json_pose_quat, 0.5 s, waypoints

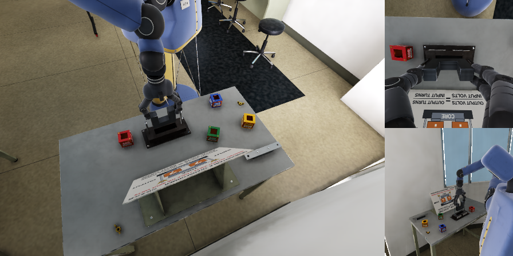R 393 -638 171, 0 0 -100, 63 78 0, 103, tips 0 -65 177, 15 60 178, -15 61 178. Base. Camera 727 -991 783, -25 48 -84, 86 50 3
{"arm": {"position": [0.393, -0.638, 0.171], "rotation": [0.002, 0.334, 0.943, 0.000], "gripper": 0.103, "thumb": [0.000, -0.065, 0.177], "index": [0.015, 0.060, 0.178], "middle": [-0.015, 0.061, 0.178]}, "base": [0.000, 0.000, 0.000]}

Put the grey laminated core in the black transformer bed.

{"arm": {"position": [0.394, -0.637, 0.154], "rotation": [0.007, 0.344, 0.939, 0.000], "gripper": 0.088, "thumb": [0.000, -0.029, 0.173], "index": [0.015, 0.031, 0.175], "middle": [-0.015, 0.032, 0.176]}}
